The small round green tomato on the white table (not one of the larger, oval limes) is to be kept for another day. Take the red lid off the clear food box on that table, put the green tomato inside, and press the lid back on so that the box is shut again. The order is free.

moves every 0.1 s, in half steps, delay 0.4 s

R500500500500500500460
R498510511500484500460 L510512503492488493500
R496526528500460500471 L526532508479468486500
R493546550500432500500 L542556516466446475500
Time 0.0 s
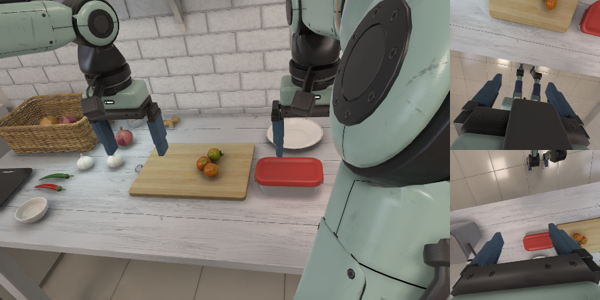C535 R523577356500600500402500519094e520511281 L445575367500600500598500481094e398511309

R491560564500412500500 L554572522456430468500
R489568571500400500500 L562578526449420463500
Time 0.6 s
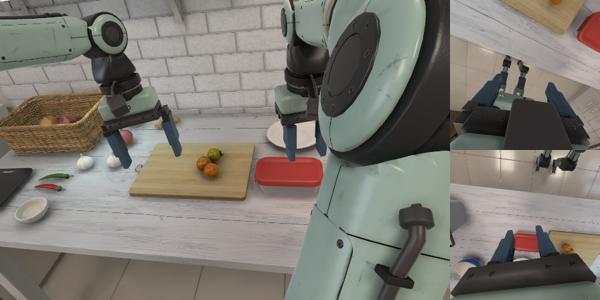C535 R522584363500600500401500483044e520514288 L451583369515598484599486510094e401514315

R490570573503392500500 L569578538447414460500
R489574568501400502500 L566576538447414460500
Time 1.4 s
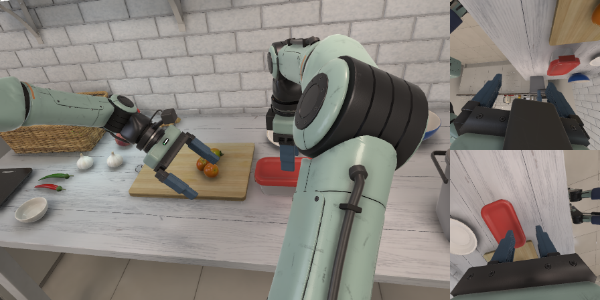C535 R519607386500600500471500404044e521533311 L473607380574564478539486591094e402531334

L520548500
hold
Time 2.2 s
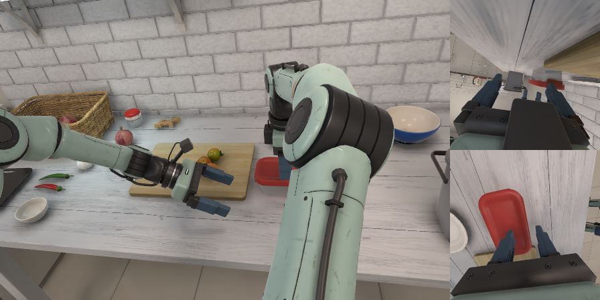C535 R518618392500600500481500402044e520543319 L483626384586550491510500599094e401546343

R505548494
R502544496
R499528498
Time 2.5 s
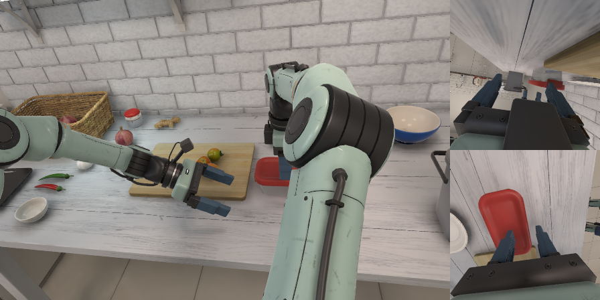C535 R518618392500600500481500402043e520543319 L483626384586550491511500599094e401546343

hold
R500506500
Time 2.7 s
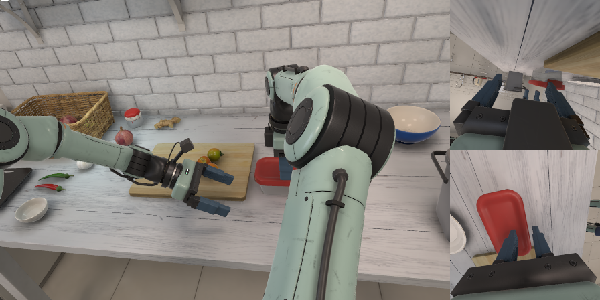C535 R518621391500600500481500402032e520544319 L483626384586550491511500599094e401546343

hold
hold
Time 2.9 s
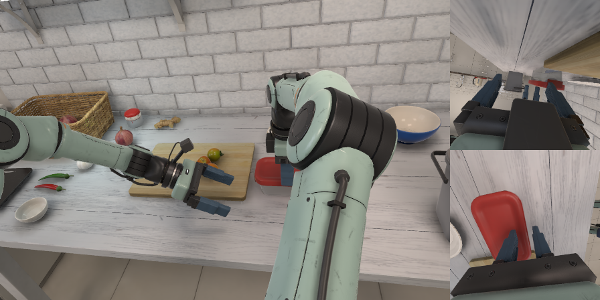C535 R518625391500600500481500402032e521545319 L483626384586550491511500599094e401546343

R500502500
R500500500500500500468
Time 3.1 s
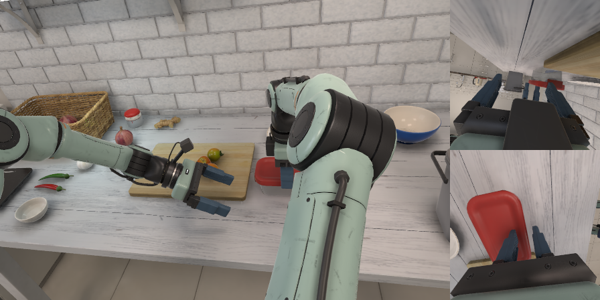C535 R518626391500600500481500402032e521545319 L483626384586550491511500599094e401546343

hold
hold
hold
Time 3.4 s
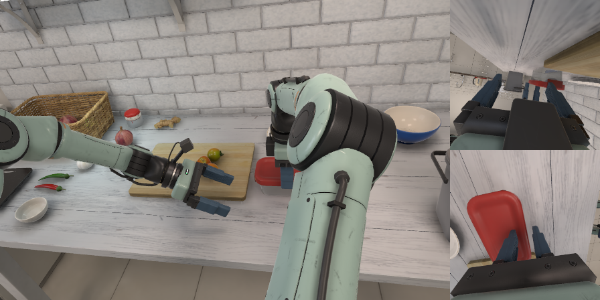C535 R518626391500600500481500402032e521545319 L483626384586550491511500599094e401546343

hold
hold
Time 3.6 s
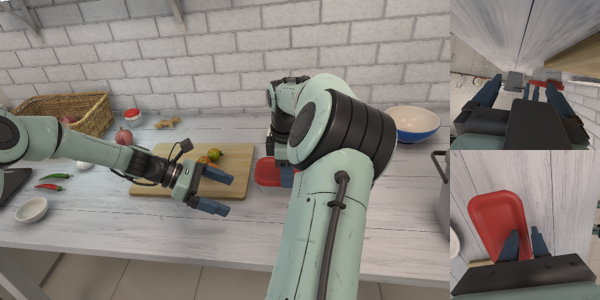C535 R518626391500600500481500402011e521545319 L483626384586550491511500599094e401546343

R498482487500498500500
R495466471500496500500
R491464439500492500500
R487476410500490500500 L503502498
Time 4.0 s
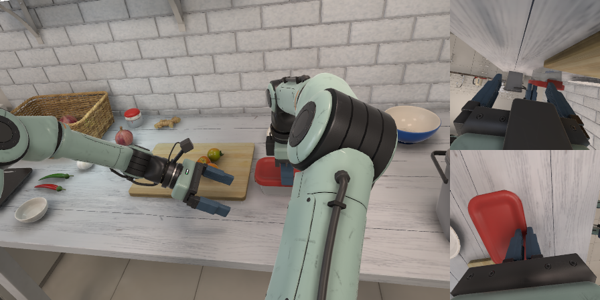C535 R518626391500600500481500402011e521545319 L483626384586550491511500599094e401546343

R485494394500488500500 L524514495
R486506395500488500500 L548526491
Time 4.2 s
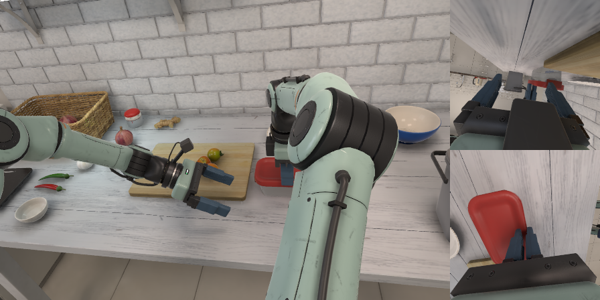C535 R518625390500600500481500402011e521545319 L483626384586550491511500599094e401546343

R488520421 L567536489
R493530450 L573540487
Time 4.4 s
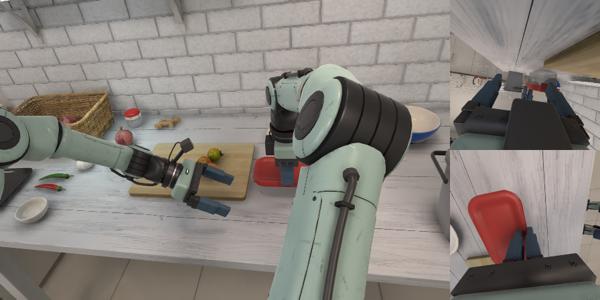C535 R517622385500600500483500401011e522540316 L483626384586550491511500599094e401546343

R496526475 L570540490
R498516491 L566538491
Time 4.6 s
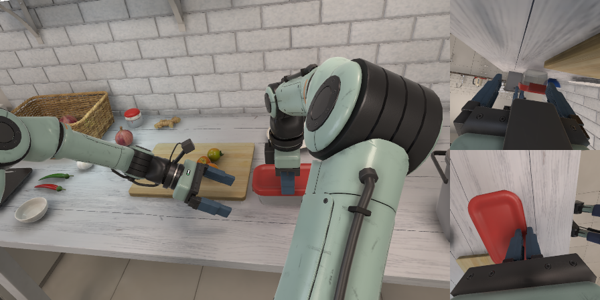C535 R516622377500600501486501401011e524534310 L484627383586550491511500599094e401547343

L560536493
L555532493
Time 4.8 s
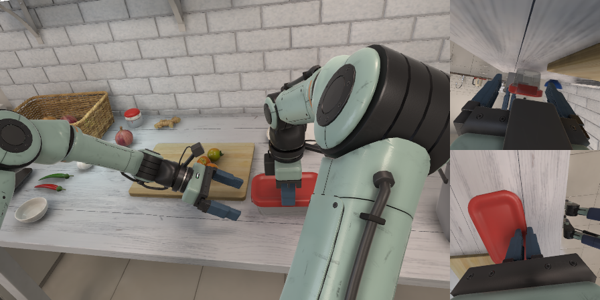C535 R515624370500600501489501401011e525529305 L491631382586550491511500599094e406551345

L539524495
hold
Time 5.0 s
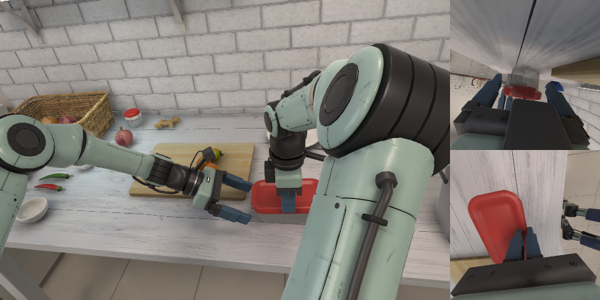C535 R515626369500600500489500401011e525529305 L497634382586550491511500599094e409554346

hold
L502500499500500500460
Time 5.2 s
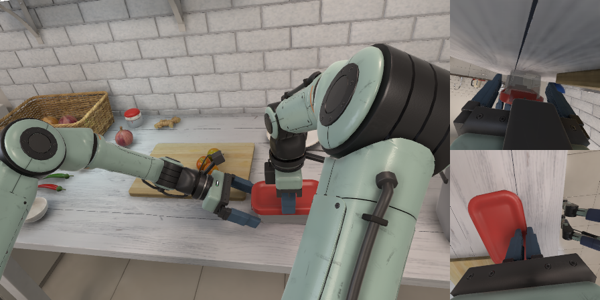C535 R515626369500600500489500401011e525529305 L500636381586550491511500599094e410555347

L500500500500500500460
L500500500500500500460
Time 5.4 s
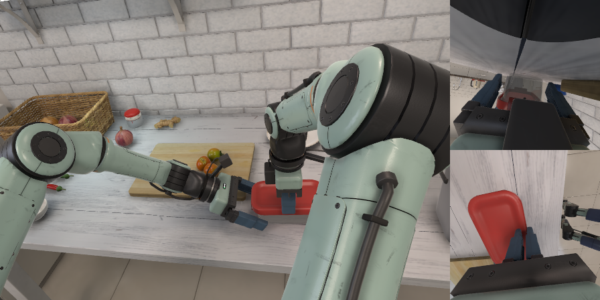C535 R515626369500600500489500401011e525529305 L503638381586550491511500599094e413558347

L500500500500500500490
L500500500500500500490
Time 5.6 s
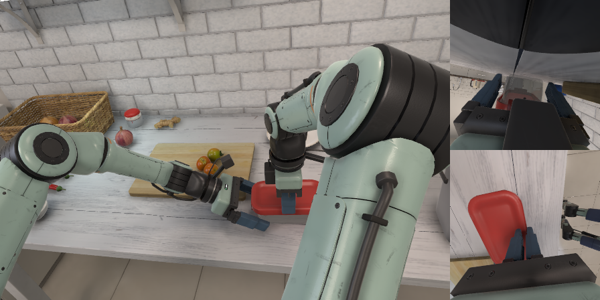C535 R515626369500600500489500401011e525529305 L504638381586550491511500599089e414558348

L500500500500500500490
hold
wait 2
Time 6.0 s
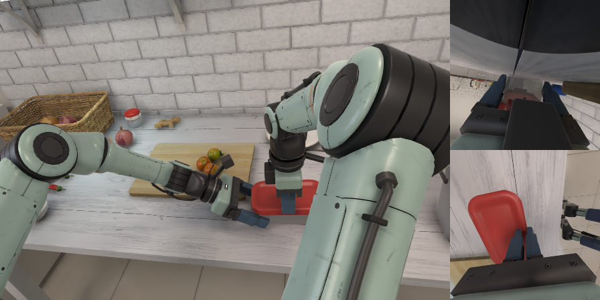C535 R515626369500600500489500401011e525529305 L504638381586550491511500599076e414558348

hold
R500490500
R500478500
R500460500
R500448500
R500458500
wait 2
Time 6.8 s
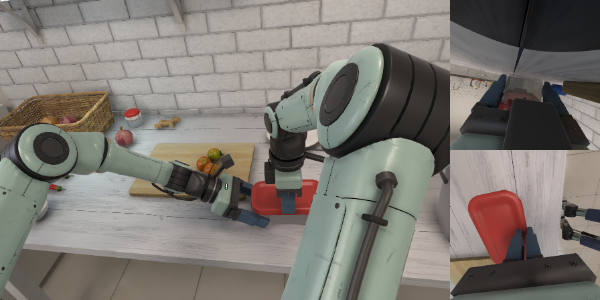C535 R515625368500600500489500401011e525529304 L504638381586550491511500599076e414558348

hold
hold
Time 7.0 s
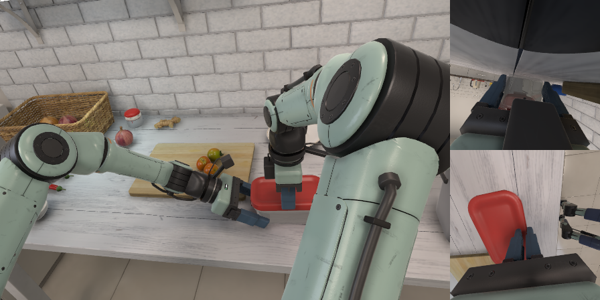C535 R515621369500600501489501401011e525527303 L504638381586550491511500599076e414558348

R530486497 L500500500500500500518
R562476493
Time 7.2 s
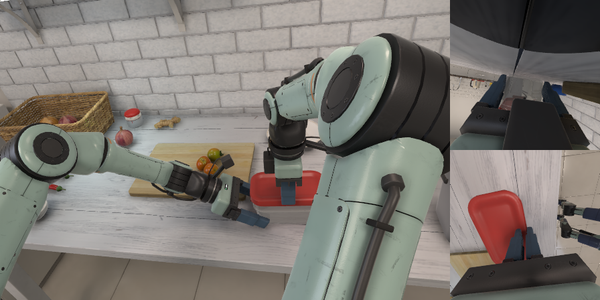C535 R515618369500600501489501401011e525526302 L504638381586550491511500599076e414558348

R603474490
R628484486 L496496501
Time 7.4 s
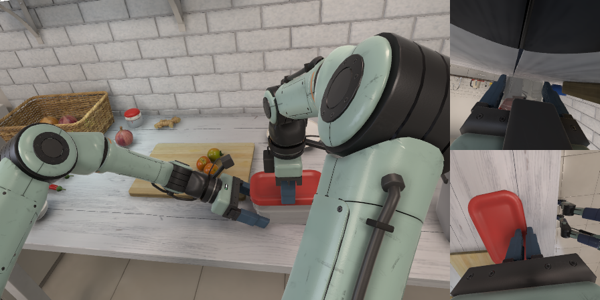C535 R515618369500600500489500401011e525526302 L504638381586550491511500599076e414558348

R645494483 L471482502
R648498483 L442466506
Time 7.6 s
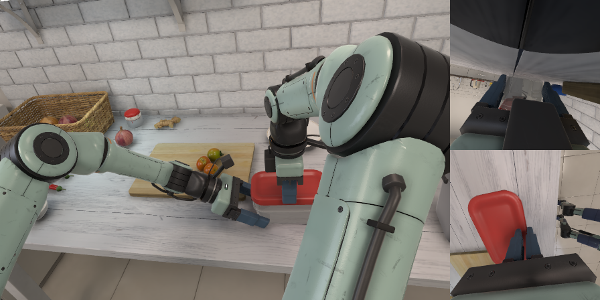C535 R517617368500600500489500401011e525526302 L504638381586550491511500599091e414558348

R639500485 L420452513503502500500
R618500486 L413444521510508503500
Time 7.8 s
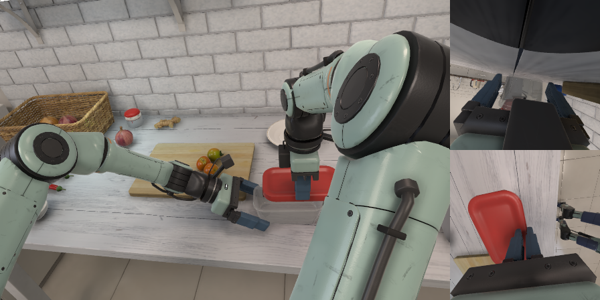C535 R525615368500600500489500401011e527525300 L504638381586550491511500599094e414558348

R578500491 L425446529530528513500
R544500495 L441452537552548523500
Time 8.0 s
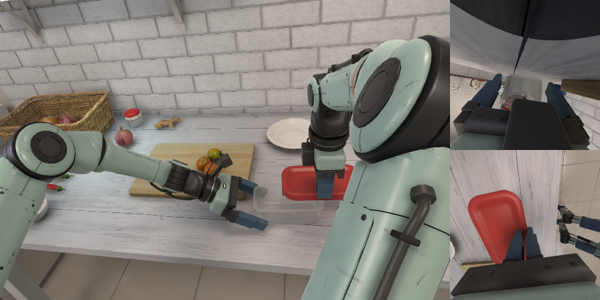C535 R536615366500600500489500401011e530526298 L502637381586550491511500599094e413558347

R516500498 L455456547570562533500
L463458553578568537500
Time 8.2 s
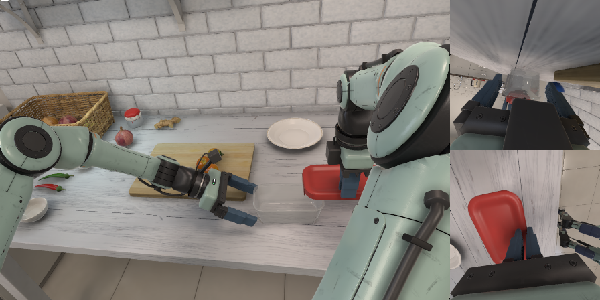C535 R549614365500600500489500401011e534529297 L494632382586551491511498599094e407552346

L465458559581570537500
L464460565581572537500
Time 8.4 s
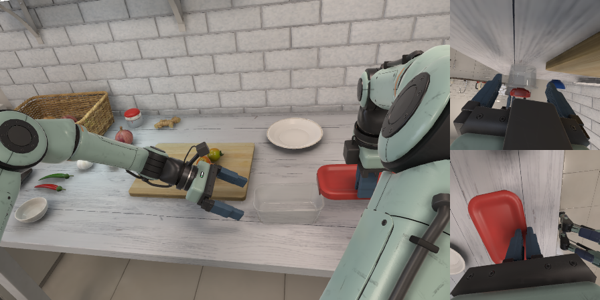C535 R554615364500600500489500401011e536530296 L488628385582556488522488597094e407548344

L463466568581572537500
L463472573581572537469
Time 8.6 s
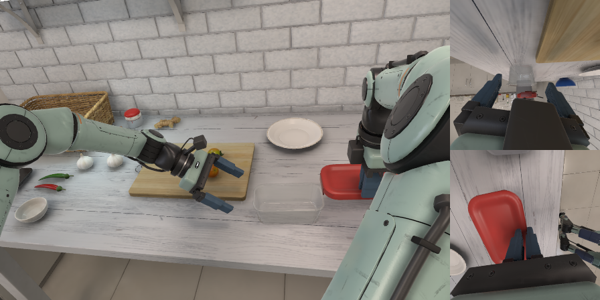C535 R555615364500600500489500401011e536530296 L486626388577563487536476590094e408546343

L462482576582572539500
L461488582582572539500
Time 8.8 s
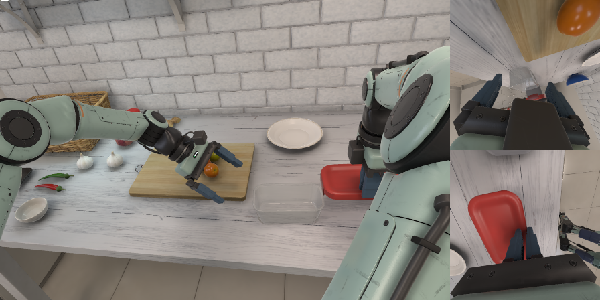C535 R555615364500600500489500401011e536530296 L483622392567573488555462574094e411544342

L461496585582572536500
L462502589582570536500
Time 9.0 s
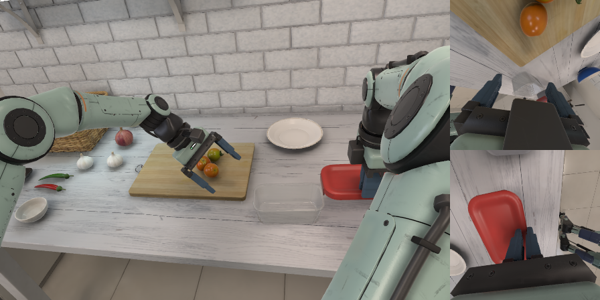C535 R555615364500600500489500401011e536530296 L480619398558581493572454552091e414543341

L462510592582570536500
L464516592581570537500
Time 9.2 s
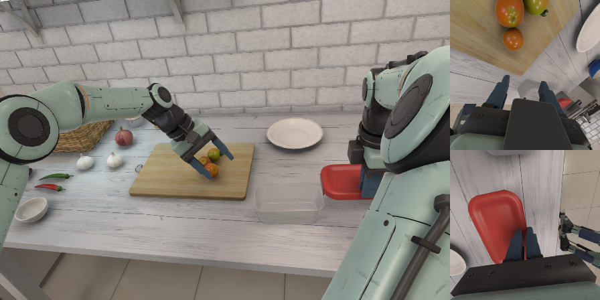C535 R555615364500600500489500401011e536530296 L477618404548588501584453526063e417542340

L465520587574564535500
L472518576562556529500
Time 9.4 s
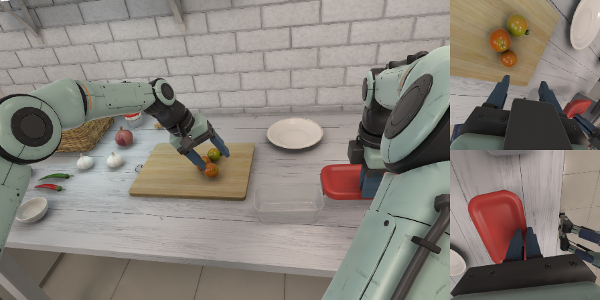C535 R555615364500600500489500401011e536530296 L473618412540591516592461492063e418541340

L481512552542538519500
L489508528524520509500
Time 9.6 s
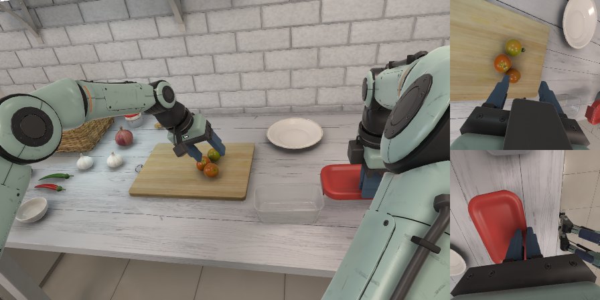C535 R555615364500600500489500401011e536530296 L470619420535589529591475467063e418542340

hold
hold
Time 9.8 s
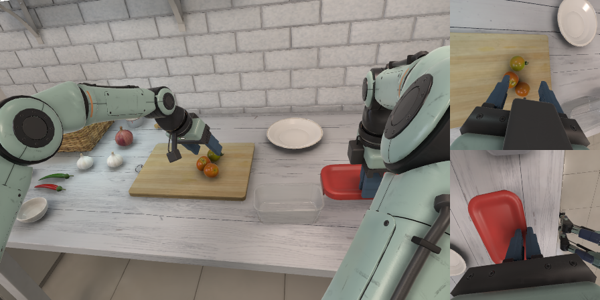C535 R555615364500600500489500401011e536530296 L468620425533587537587487453063e418542340

hold
hold
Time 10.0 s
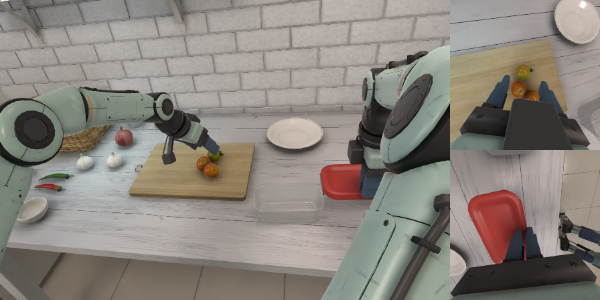C535 R555615364500600500489500401011e536530296 L467621429533584543582498442063e417544341

L507520510
L516540521
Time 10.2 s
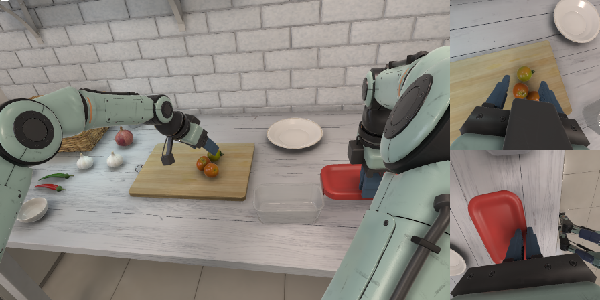C535 R555615364500600500489500401011e536530296 L467622430533583545581500441063e416544341

L522556529
L523556530
L522552529
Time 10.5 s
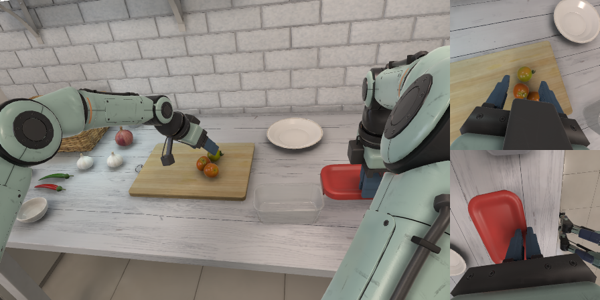C535 R555615364500600500489500401011e536530296 L466622430533583545581500441063e416544341

L518544524
L512532516
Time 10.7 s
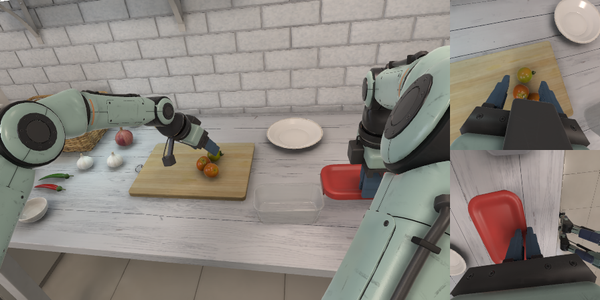C535 R555615364500600500489500401011e536530296 L467624431533583545581500441063e417546342

hold
hold
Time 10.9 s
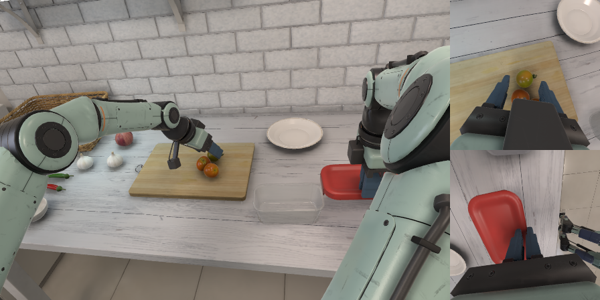C535 R555615364500600500489500401011e536530296 L469628433533583545581500441063e419552344

L501500502500500500497
hold
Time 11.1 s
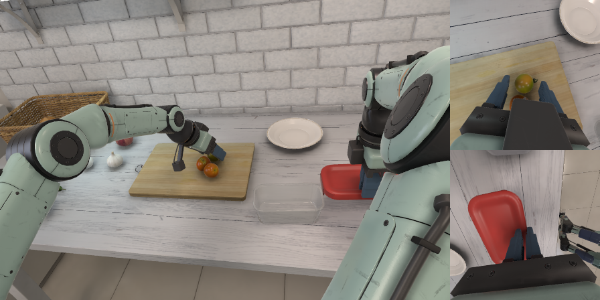C535 R555615364500600500489500401011e536530296 L471632435533583545581500441063e421557346

L500500500500500500497
hold
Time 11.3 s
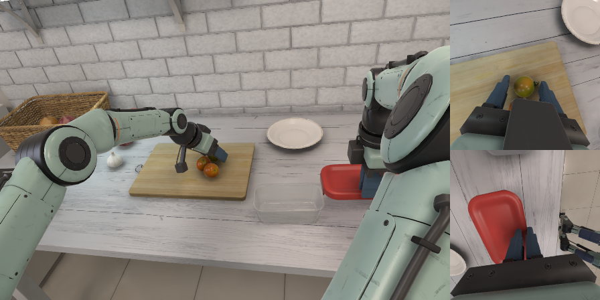C535 R555615364500600500489500401011e536530296 L472634436533583545581500441063e422559346

L500500500500500500497
hold
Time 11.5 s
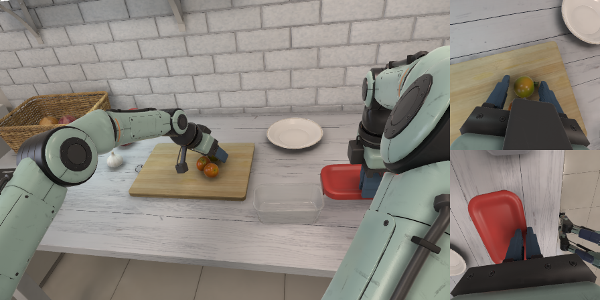C535 R555615364500600500489500401011e536530296 L472634437533583545581500441060e422559346

L500500500500500500497
L500500500
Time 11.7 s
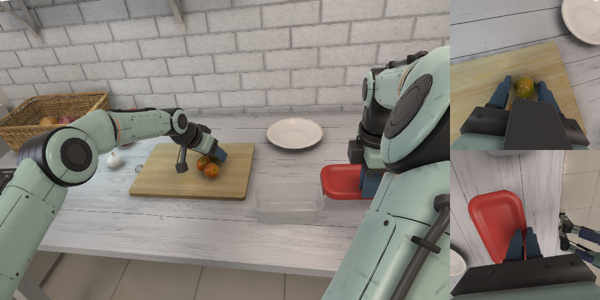C535 R555615364500600500489500401011e536530296 L472634437533583545581500441057e422559346

L500500500500500500497
hold
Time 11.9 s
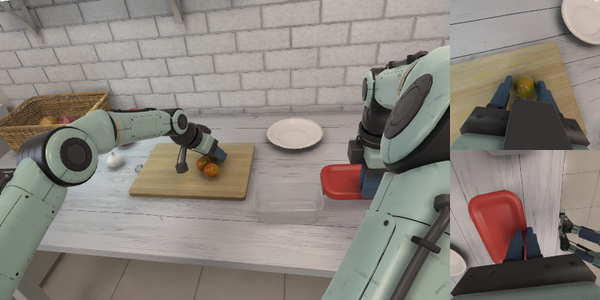C535 R555615364500600500489500401011e536530296 L472634437533583545581500441054e422559346

L500500500500500500497
hold
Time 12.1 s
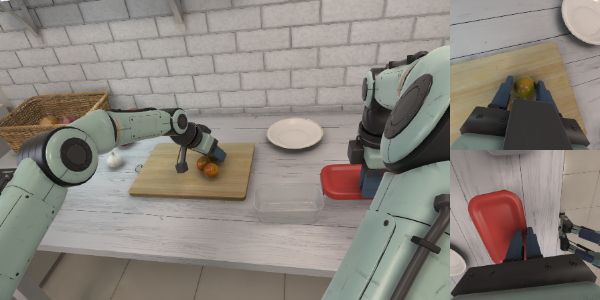C535 R555615364500600500489500401011e536530296 L472634437533583545581500441051e422559346

L500500500500500500497
hold
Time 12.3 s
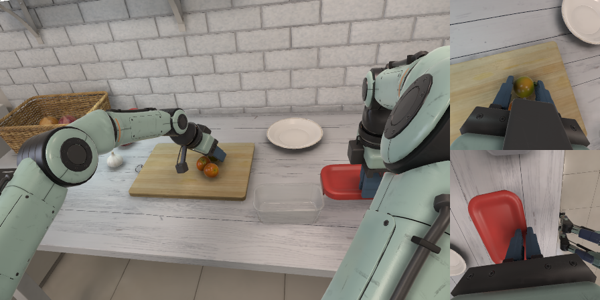C535 R555615364500600500489500401011e536530296 L472634437533583545581500441048e422559346

L500500500500500500497
hold
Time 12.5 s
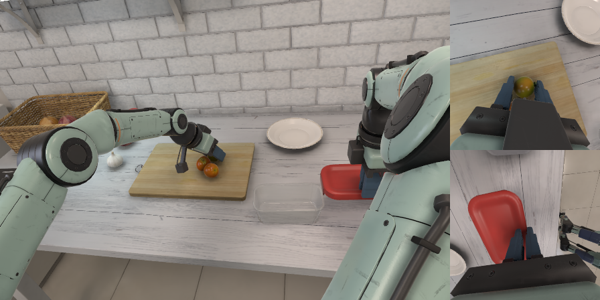C535 R555615364500600500489500401011e536530296 L472634437533583545581500441045e422559346

L500500500500500500497
hold
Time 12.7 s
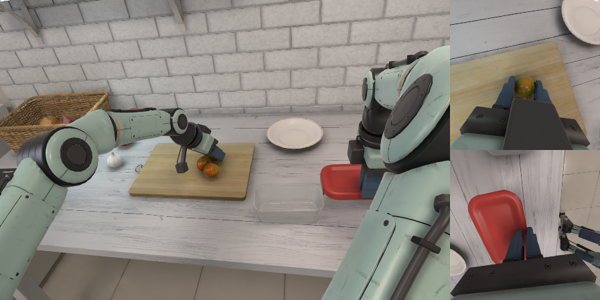C535 R555615364500600500489500401011e536530296 L472634437533583545581500441042e422559346

hold
hold
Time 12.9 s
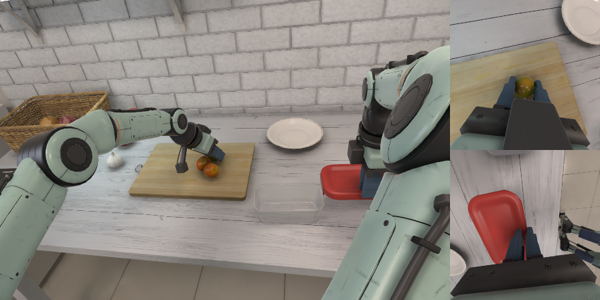C535 R555615364500600500489500401011e536530296 L472634437533583545581500441040e422559346

L492468489
L485434476
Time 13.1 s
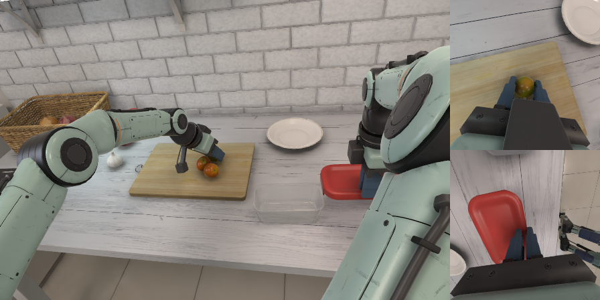C535 R555615364500600500489500401011e536530296 L472634437533583545581500441038e422559346

L484398459500498500500
L494388442497496502500
L524408422489486506500
L554440406480474507500
